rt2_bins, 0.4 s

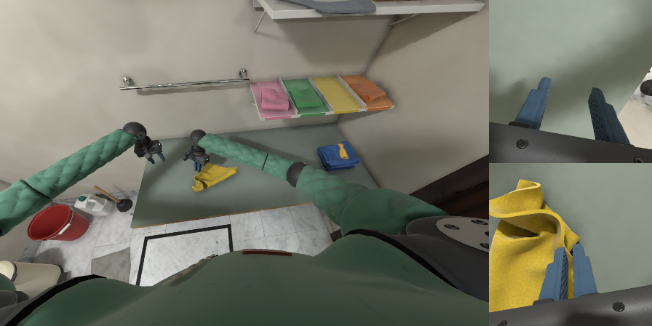R 672 178 826, -20 24 -95, 58 81 8, 8. L 718 374 892, 1 -5 -100, -15 99 -5, 44. Base. Head -9 54. Camera 137 -5 1603, 57 -9 -82, -15 -99 0

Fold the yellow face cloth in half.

0 143 120 130 118 120 127 153 81 113 124 142 115 91 153 128 128 128 128 128
